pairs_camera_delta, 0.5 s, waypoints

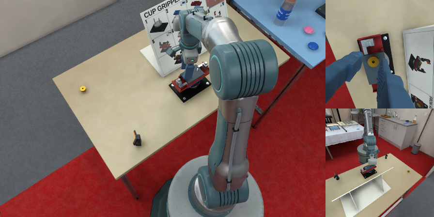R 92 -164 1032, 0 45 89, -13 -89 44, 33. Base. Camera 991, 0 -45 -89

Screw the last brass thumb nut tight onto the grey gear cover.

position x=-198 y=+26 z=-15 rotation rx=+0.0 ry=-4.9 rz=-10.2 | base forward=+0 left=+0 turn_left=+0.0
